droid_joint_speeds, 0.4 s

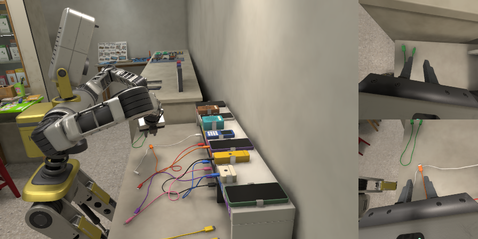R joints 112 13 -114 107 125 -32 -28, 335 117 113, -13 59 -80, 98 21 0, 30. L joints 128 76 -124 135 76 -107 131, 326 378 135, 12 49 -87, 97 -23 0, 28. Torso joints 331. Base. Camera 393 -988 610, 7 93 -37, 99 -10 -6

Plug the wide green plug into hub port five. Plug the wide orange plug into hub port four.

[-0.16, -0.43, -0.12, -0.30, -0.07, 0.23, 0.11, 0.73, -0.28, 0.42, -0.21, -0.06, -0.39, 0.04, 0.30, 0.75, -0.004, 0.000, 0.000, 0.000]
